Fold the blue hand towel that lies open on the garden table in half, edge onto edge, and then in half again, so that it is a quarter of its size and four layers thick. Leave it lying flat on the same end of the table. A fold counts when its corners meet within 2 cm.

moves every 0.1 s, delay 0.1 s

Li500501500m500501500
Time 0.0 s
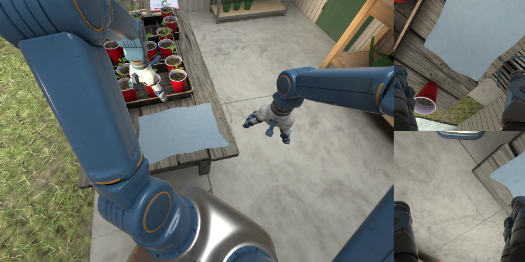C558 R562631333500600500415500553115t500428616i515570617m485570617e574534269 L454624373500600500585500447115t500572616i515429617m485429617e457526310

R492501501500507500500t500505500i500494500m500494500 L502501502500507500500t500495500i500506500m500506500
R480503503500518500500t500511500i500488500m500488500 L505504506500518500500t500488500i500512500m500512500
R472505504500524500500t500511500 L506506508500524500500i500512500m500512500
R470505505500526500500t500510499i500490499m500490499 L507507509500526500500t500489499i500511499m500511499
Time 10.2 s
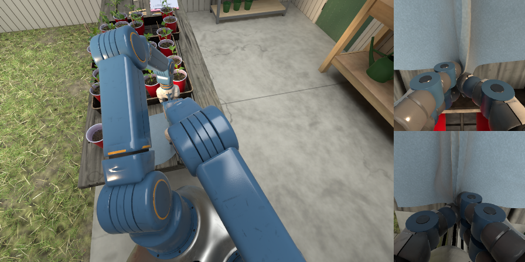C558 R482672342499600500596501527000t500491615i517506619m484507619e504567287 L466673397499600500404499472000t500508614i516493619m485490615e457563342

R500524500 L499525500
R500520499501501500500 L500520499
R500516499 L500515499
R500509500t500500499i498499499m501500500 L500508499t500502500i499499500m500497501
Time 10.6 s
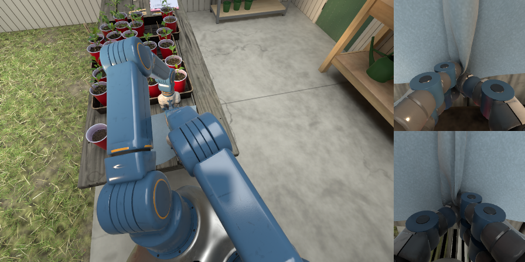C558 R482682342499600500596501527000t500491615i517506619m484507619e503574289 L466683397499600500404499472000t500508614i516493619m485490615e457571345

Rt500491501i498509501m501504499 L500502500t500510502i499491500m500492502
Rt500489500i498515500m501514499 Lt500515502i499486499m500489502
Rt500487500i498517499m501516499 Li500486499m500490502
Rt500489500m500514500 Lt500510501i500488499
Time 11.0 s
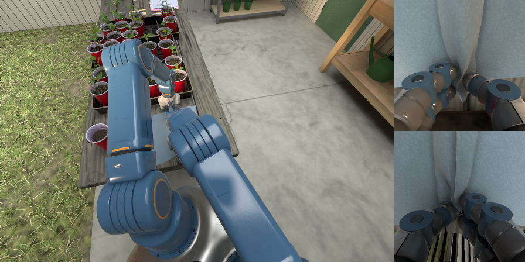C558 R482684342499600501596501526003t500485616i515511619m485510618e503576289 L466684397499600500404499472009t500517616i515487618m485483617e457573346

Ri500511500m500511500 Lt500505500
Ri500505500m500505500 Lm500498500
Li500498500
hold
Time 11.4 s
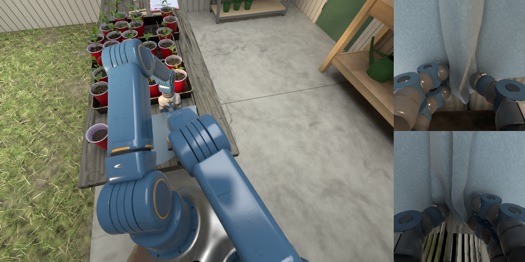C558 R482684342499600501596501526023t500476616i515522618m485522618e503576289 L466684397499600500404499472023t500524616i515478617m485478618e458573346

hold
hold
hold
R500482500 L500483500
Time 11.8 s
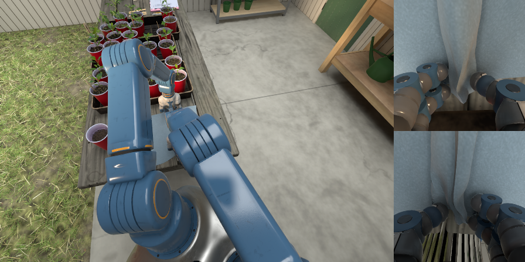C558 R482684342499600501596501526024t500476616i515522618m485522618e503576289 L466684397499600500404499472024t500524616i515478617m485478617e458573346

R501467502 L499468497
R505472513502500500500 L495471482
R510486525504500501500 L490484466
R513495535505500501500 L487494458
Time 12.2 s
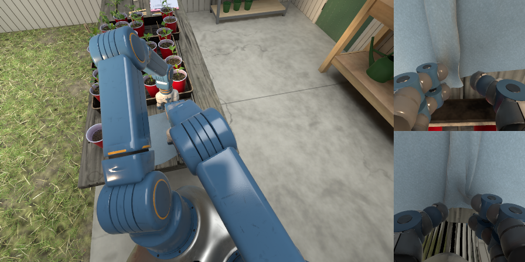C558 R483674347499600503596501527024t500476616i515522618m485522618e504570288 L465674392499600500404499472024t500524616i515478617m485478617e456564342

R515499540505500501500 L486499453
R516501540505500502500 L485501450
R515502539505500502500 L485502451
R513507534505500501500 L487506458500500499500
